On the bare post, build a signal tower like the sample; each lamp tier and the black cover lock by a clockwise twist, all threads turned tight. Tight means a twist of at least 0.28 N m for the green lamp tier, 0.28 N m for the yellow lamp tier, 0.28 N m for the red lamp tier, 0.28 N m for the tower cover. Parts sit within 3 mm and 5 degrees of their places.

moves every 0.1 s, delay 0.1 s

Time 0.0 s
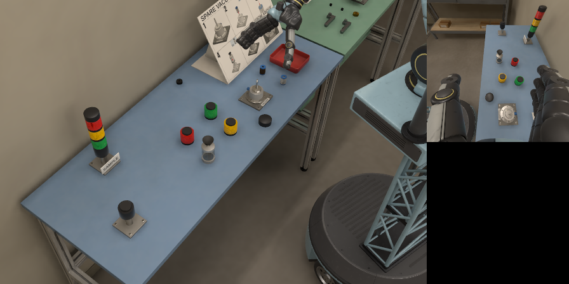C550 R544781591449561439424502565152t500408676i530590678m500590678r470590678e642648599

hold
R500500501
R501500501 B500500501
R501500501 B500500503
R501500501 B500500504
R500500502500501500500 B500500505
R501500504 B500500507
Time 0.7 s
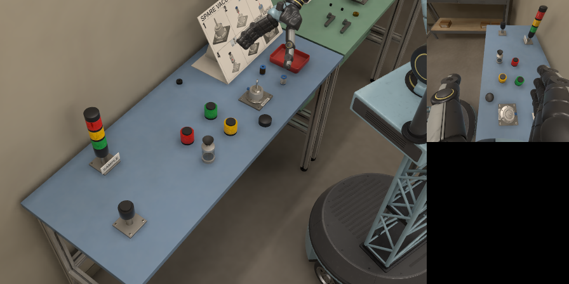C550 R544781591450561438424502565152t500408676i530590678m500590678r470590678e642648599

R502500505500501500500 B500500508
R502500505500501500500 B500500509
R502500507500502500500 B500500510
R503499509 B500500512
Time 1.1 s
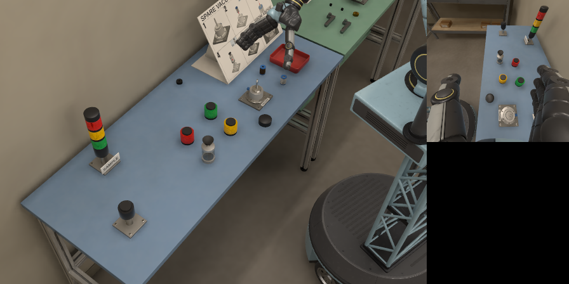C550 R543781590450561438423502564152t500408676i530590678m500590678r470590678e641648599

R504500510500502500500 B500500513
R504500511500502500500 B500500514
R504500512500503500500 B500500515
R504500513500503500500 B500500516
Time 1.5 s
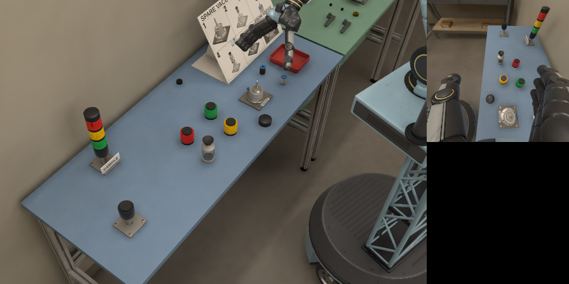C550 R543781588450561438423502564152t500408676i530590678m500590678r470590678e641648598

R504500514500503500500 B500500517
R505500516500503500500 B500500518
R505499517500503500500 B500500519
R506499517500503500500 B500500520
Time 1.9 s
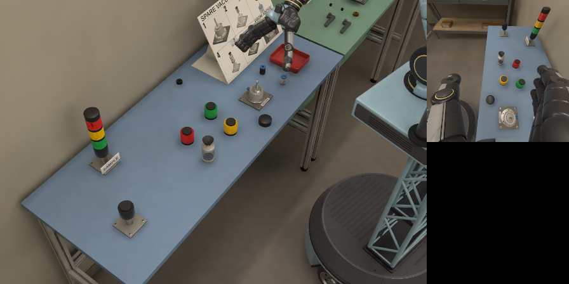C550 R542781588451561438423502563152t500408676i530590678m500590678r470590678e640648597

R506500518500504500500 B500500520
R506500519500504500500 B500500521
R506500520500504500500 B500500522
R506500520500504500500 B500500523
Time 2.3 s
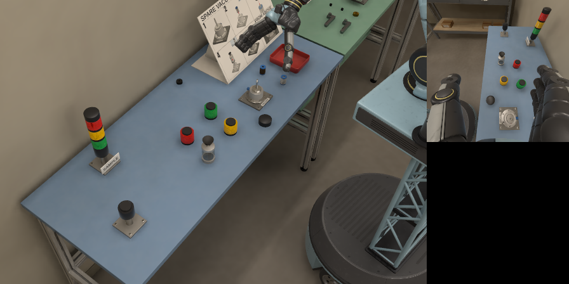C550 R542781587451560437422502563152t500408676i530590678m500590678r470590678e639648595

R507500521500504500500 B500500524
R507500523500505500500 B500500525
R507500523500505500500 B500500525
R507500523500505500500 B500500525
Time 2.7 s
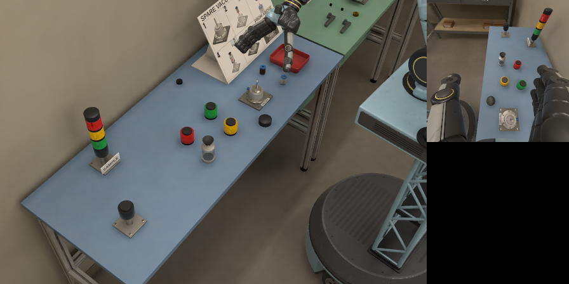C550 R542781586451560437422502562152t500408676i530590678m500590678r470590678e637648594

R508500525500505500500 B500500526
R508500525500505500500 B500500526
R508500525501505500500 B500500526
R507500525501505500500 B500500526
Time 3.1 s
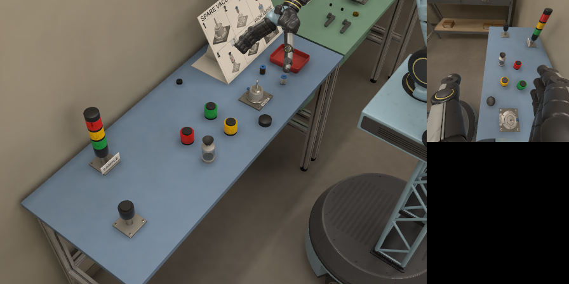C550 R542781586451560437422502562152t500408676i530590678m500590678r470590678e636647592

R508500526500505500500 B500500527
R508500526500505500500 B500500527
R508500526500505500500 B500500527
R508500526500505500500 B500500527
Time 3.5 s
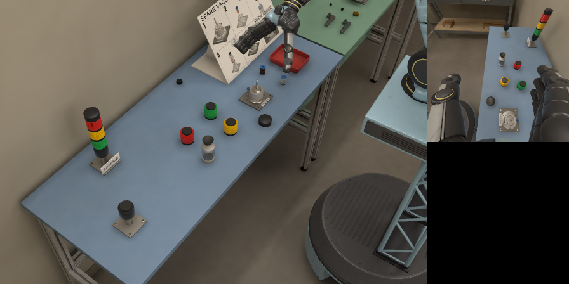C550 R542781585452560437421502562152t500408676i530590678m500590678r470590678e635647590

R508500527500506499500 B500500527
R508500527500506499500 B500500527
R508499526500505500500 B500500526
R508500526500505500500 B500500526
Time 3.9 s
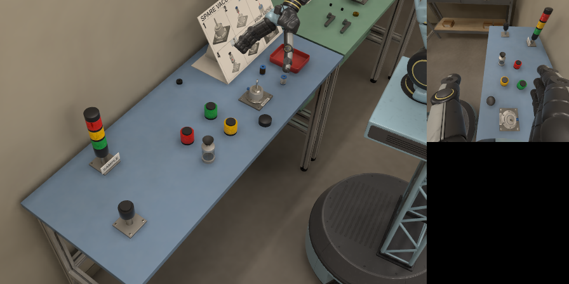C550 R542781586452561437422502562152t500408676i530590678m500590678r470590678e634647589

R508500527500505500500 B500500526
R508500526500505500500 B500500526
R507500525500505500500 B500500525
R507500525500505500500 B500500524
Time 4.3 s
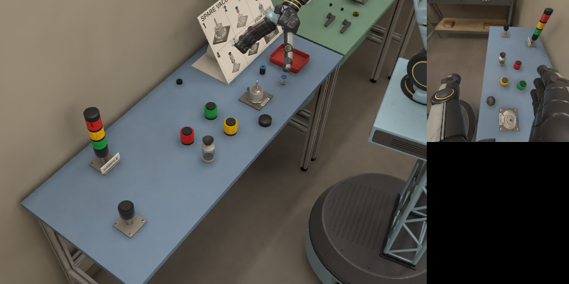C550 R542781586452561437421502562152t500408676i530590678m500590678r470590678e633647587

R508500525500505500500 B500500524
R508500524500505500500 B500500523
R507500523500505500500 B500500522
R507500523500505500500 B500500522
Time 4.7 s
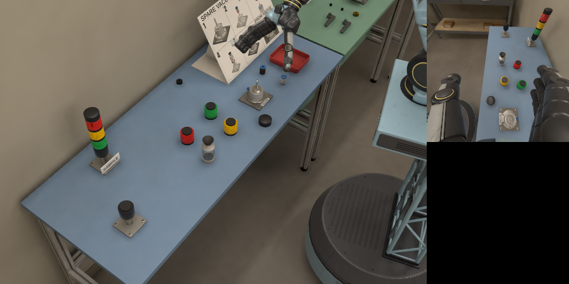C550 R542781586452560437422502562152t500408676i530590678m500590678r470590678e632647586

R507500522500505500500 B500500521
R507500521501504500500 B500500520
R506500521501504500500 B500500519
R506500520500504500500 B500500518
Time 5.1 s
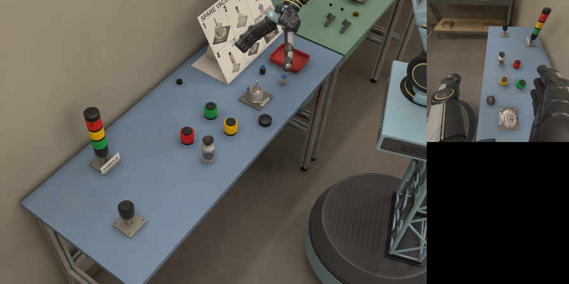C550 R543781587451561437422502563152t500408676i530590678m500590678r470590678e631647585

R506500519500504500500 B500500517
R506500518500504500500 B500500516
R505500517500504500500 B500500515
R505500516500503500500 B500500514
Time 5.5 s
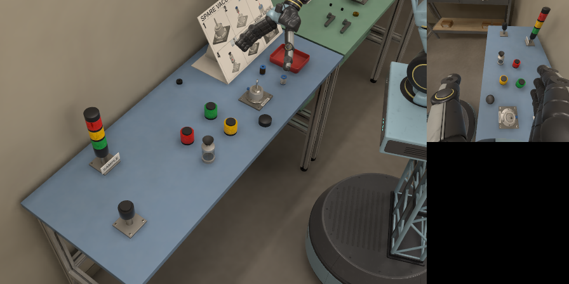C550 R543781588451561438423502563152t500408676i530590678m500590678r470590678e631647584

R504500515500503500500 B500500513
R504500514500503500500 B500500512
R504500513500503500500 B500500511
R504500512500502500500 B500500509
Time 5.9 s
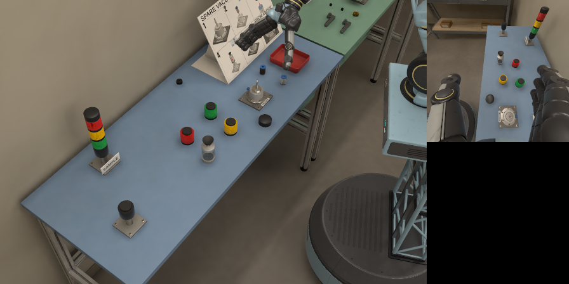C550 R543781589450561438423502564152t500408676i530590678m500590678r470590678e630648584

R504500511500502500500 B500500508
R503500510500502500500 B500500507
R503500508 B500500506
R502500507500501500500 B500500504
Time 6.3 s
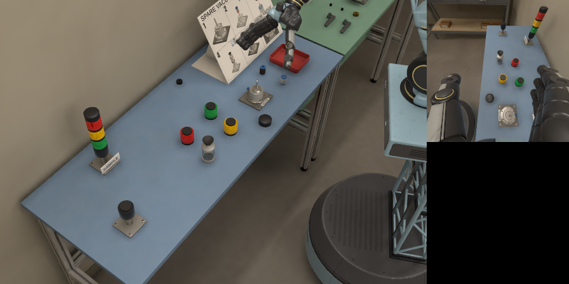C550 R543781590450560438424502564152t500408676i530590678m500590678r470590678e630648584

R502500506500501500500
R501500505500501500500
R501500504500501500500
hold
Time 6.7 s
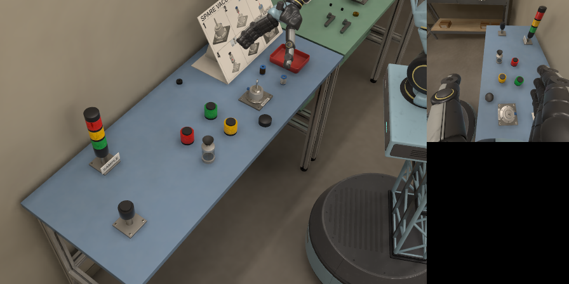C550 R544781591449560438424502565152t500408676i530590678m500590678r470590678e630648584

R501500502
hold
hold
hold
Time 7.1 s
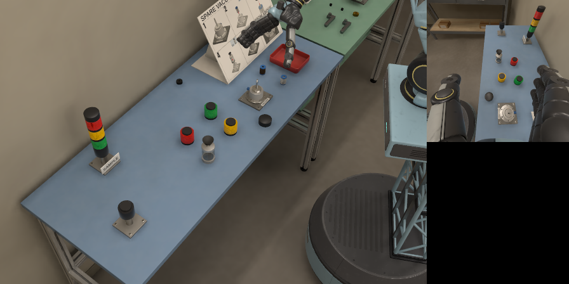C550 R544781592449560439424502565152t500408676i530590678m500590678r470590678e630648584

hold
Ri500507497r500507497
Ri500517491r500517491
Ri500523487r500523487
Ri500522486r500522486
Ri500516489r500516489
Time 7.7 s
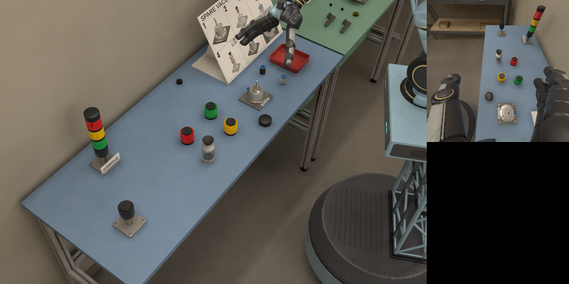C550 R544781592449560439424502565152t500408676i530605671m500590678r470605671e630648584

Ri500511492r500511492
Ri500507494r500507494
hold
R498500500t500502500i500502498m500498500r500502498
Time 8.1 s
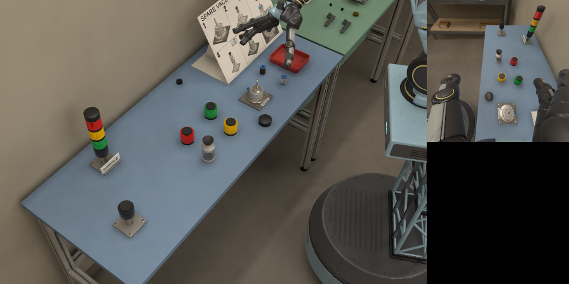C550 R544781592449560439424502565152t500407676i530623659m500590678r470623659e630648584

R488499499t500506500m500495500
R475501497501499500500t500508500m500492500
R462509496501498500500t500510500m500490500
R456518495501498500500t500510499m500490499
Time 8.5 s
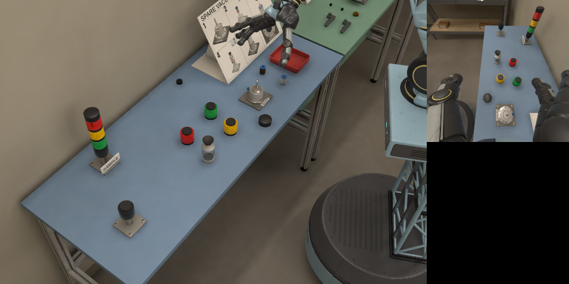C550 R539781592449561439424502565148t500413676i530625656m500584679r470625656e628649585

R456527497501498500500t500509499m500490499
R459533497t500507500m500490500
R463538498502499501500t500506500m500490500
R467541499502499501500t500507500m500489500
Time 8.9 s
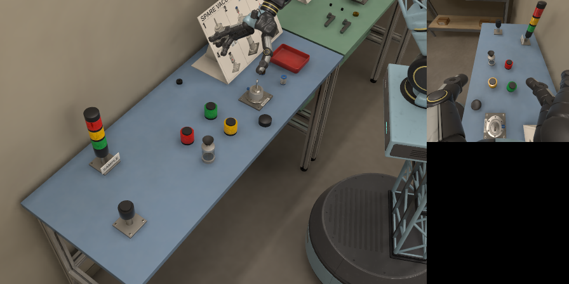C550 R522791591452562438422502562124t500424676i530625657m500571678r470625657e614657591

R470543499502498501500t500507500m500489500
R473545500t500508500m500489500
R475547500502499500500t500508500m500489500
R477548501502499500500t500509500m500488500e467536512
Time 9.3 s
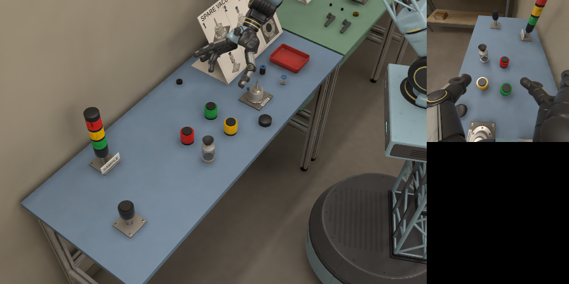C550 R510808590454563437420500560103t500432676i530625657m500558678r470625657e599670598

R479546500502499501500t500509499m500495500e469536511
R482543501501499501500t500509499m500495500
R486534501501499500500t500509500m500496500
R491525501t500509500
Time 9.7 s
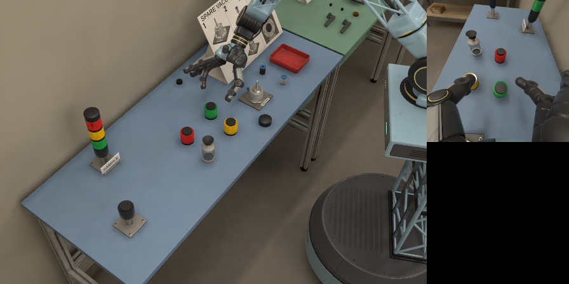C550 R502825590455563437418499558085t500440676i530625657m500549678r470625657e587685603

R495513500t500505500
Rt500505500
R500500500501500501500t500505500
Ri500498502m500492499r500498502
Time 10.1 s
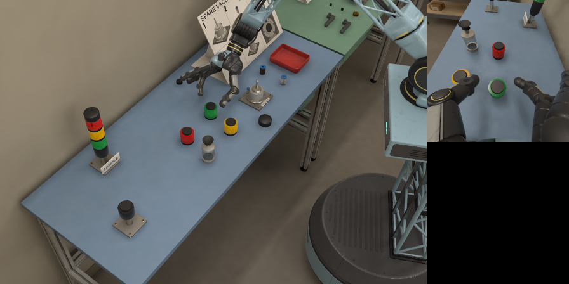C550 R498834591456564437418499557073t500449676i530625657m500545678r470625657e583691605

Rt500501500i500500501m500499500r500500501
Rt500501500m500502500
R500507501
R499519501m500502500
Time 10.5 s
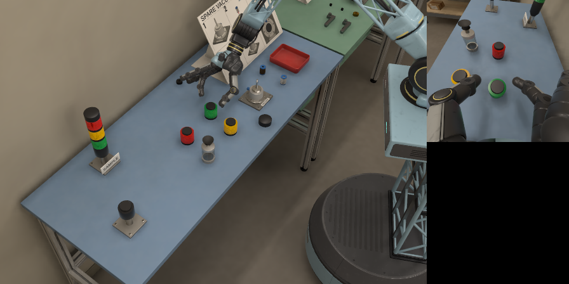C550 R498834591455564438418498557067t500452676i530625657m500543678r470625657e583691605

R499528501i500502498r500502498
R499529501
R499523501
R500517500
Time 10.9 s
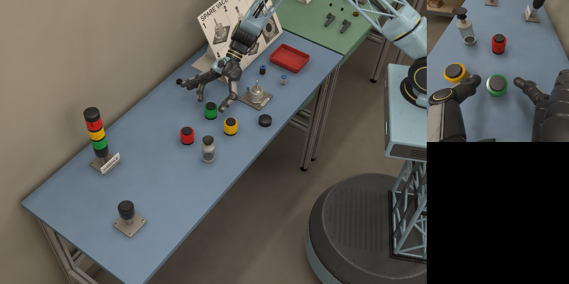C550 R498843591456564437418498557069t500452676i530623659m500545678r470623659e580698608

R500510500
R500504500
hold
hold
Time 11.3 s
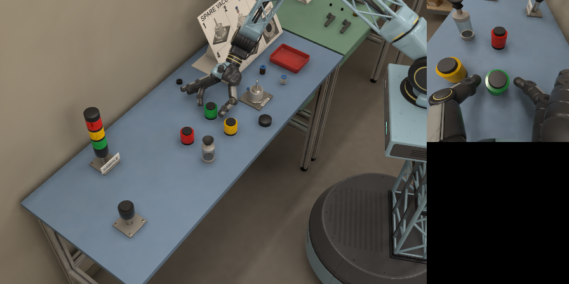C550 R498848591455564437418498557069t500452676i530623659m500545678r470623659e579701610

Ri500502498r500502498
Rt500504500m500496500
Rt500507500m500493500
Rt500510500m500490500
Rt500512500m500489500
Rt500512500m500488500
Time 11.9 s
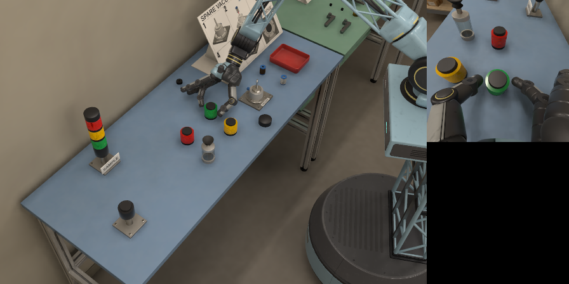C550 R498848591455564438418498557057t500458676i530622659m500539678r470622659e579701610

Rt500512500m500490500
Rt500507498i500501499m500488497r500501499
Rt500517494i500498502m500471489r500498502
Rt500526489i500494505m500457480r500494505
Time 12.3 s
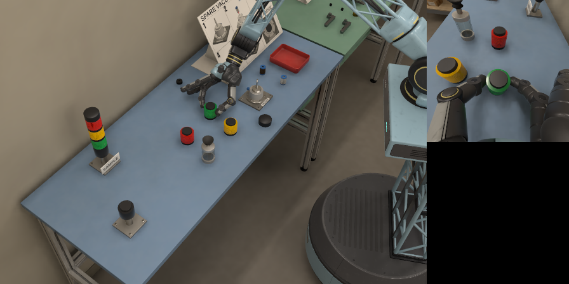C550 R498848591455564438418498557044t500465677i530622660m500533679r470622660e579701610

Rt500527490i500492506r500492506
R499494495t500529490i500492506m500457481r500492506e499495493
R496486486500499500500i500494504r500494504
R492476474500497500500i500498501r500498501
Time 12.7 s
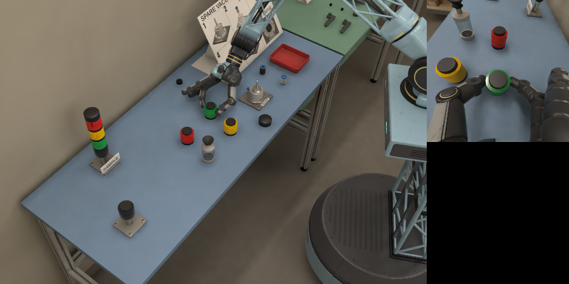C550 R498848591455564438418498557042t500466675i530611668m500531678r470611668e579701609

R489469465500496500500
R486466460500495500500
R484466457500495500500
R482469456500495500500
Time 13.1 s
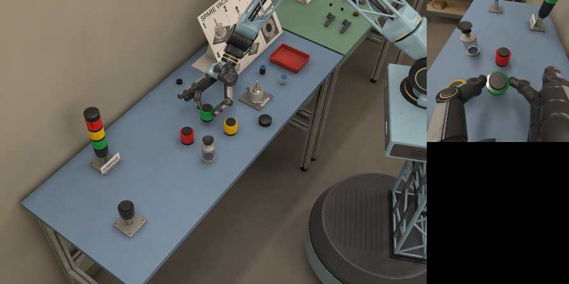C550 R494836578458564435415498553042t500466675i530604673m500531678r470604673e579693601

R481472454500495500500e497485469
R480474453500495500500e495489469
R479477453500495500500i500504497r500504497e494492471
R477480453500496500500e493496474
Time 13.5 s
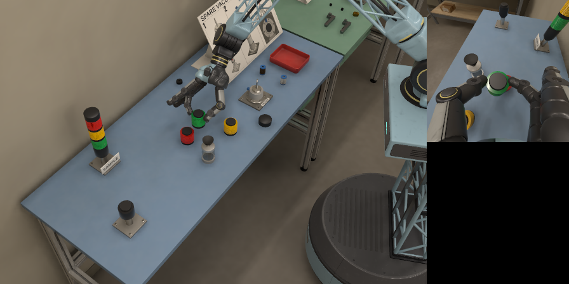C550 R487826562462564433412498548042t500466675i530603673m500531678r470603673e578686589

R475482453499496500500e492499474
R475485451499496500500
R474487452500495501500
R473489452500495501500
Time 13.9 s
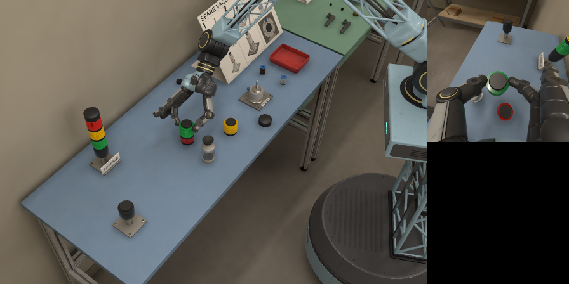C550 R476817540468564430409499541042t500466675i530601674m500531678r470601674e575686578

R472491452500496500500
R471493452500496500500
R471494452500496501500e484516471
R471496453500496501500
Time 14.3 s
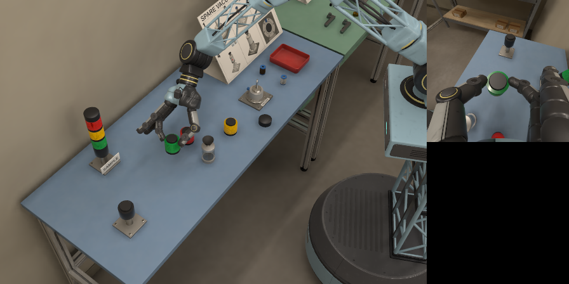C550 R464814521473564429406499535042t500466675i530601674m500531678r470601674e569690568

R470498452500496501500
R470500453500496500500
R469502453500496500500
R469504453499496501500
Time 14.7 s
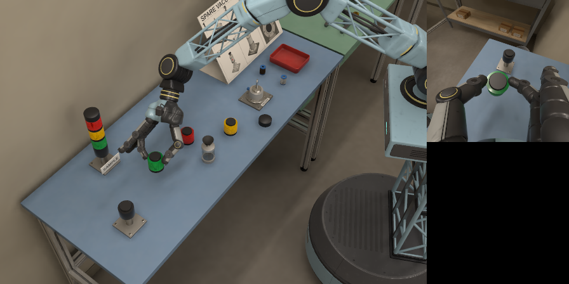C550 R452813502477565427404499529042t500466675i530601674m500531678r470601674e561699556

R469505453499496501500
R470507456500496501500
R471507457500496501500e484546470
R475508463
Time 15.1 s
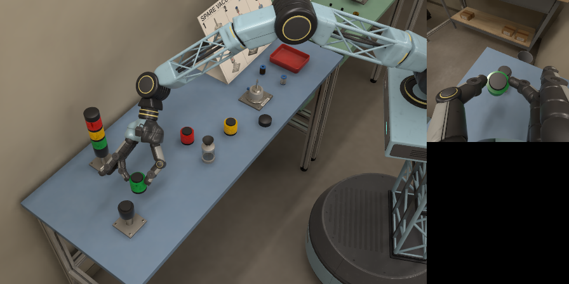C550 R441815485482564426403499523042t500466675i530601674m500531678r470601674e554716545

R481508472499498501500
R489506485
R495502495
hold
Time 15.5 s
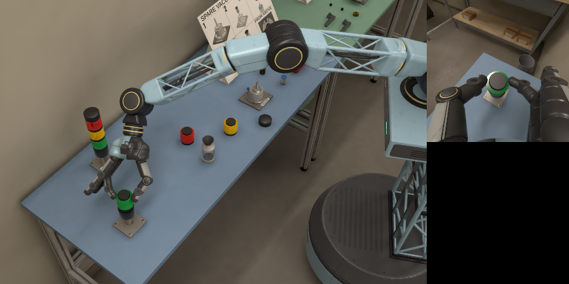C550 R432818471486564425402499518042t500466675i530601674m500531678r470601674e549732537

R500499501
hold
hold
hold
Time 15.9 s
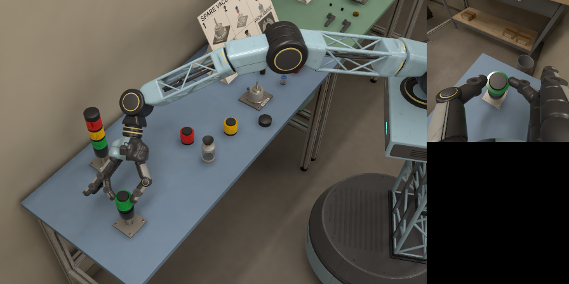C550 R431818471485564425402498518042t500466675i530601674m500531678r470601674e549732537

R500498502502500500500
R500498503503500500500
R500501503
R500506502
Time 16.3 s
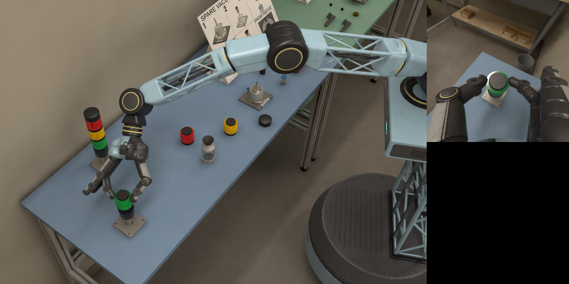C550 R431818471485566426402498519042t500466675i530601674m500531678r470601674e549731536

R500509501
R500508499
R500505500
hold
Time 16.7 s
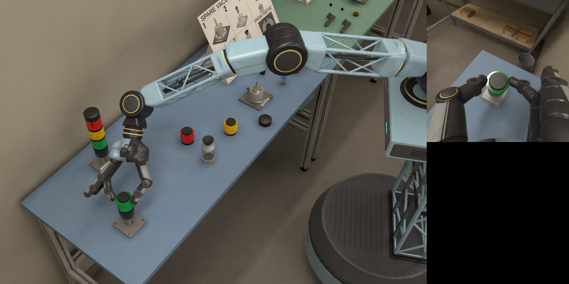C550 R431821471485566426402498518042t500466675i530601674m500531678r470601674e549733536

hold
R500501500500506500500
R501501500500513500500
R501501499500518500500
R501501499500520500500
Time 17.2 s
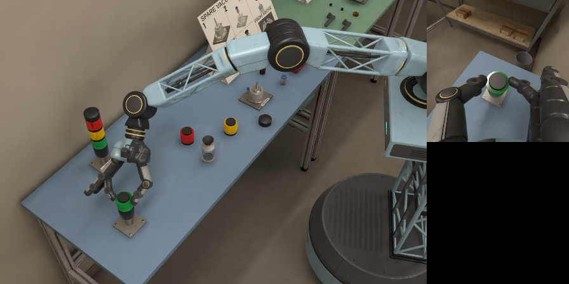C550 R431821471479566427404498526042t500466675i530601674m500531678r470601674e550727536

R502501499500521500500
R502501499501521500500e513468492
R501501499501521500500
R501501499500521500500
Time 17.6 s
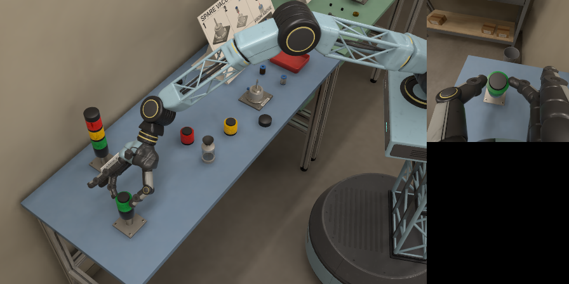C550 R432821471460566436415498552042t500466675i530601674m500531678r470601674e555713535

R501501499500522500500
R501501499500520500500
R500501499501515500500
R500501500500510500500
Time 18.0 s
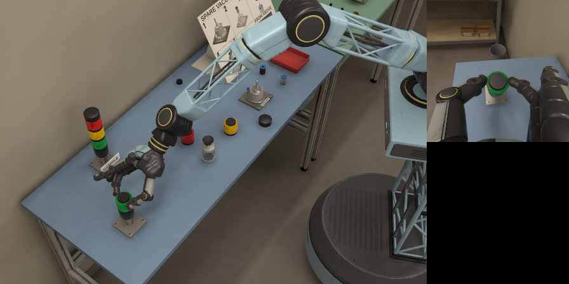C550 R432821471443566451433498575042t500466675i530601674m500531677r470601674e559705535

R499501500500508500500
R500502500500507500500
R501505500501506499500e495508520
R501504500500507499500e492513532
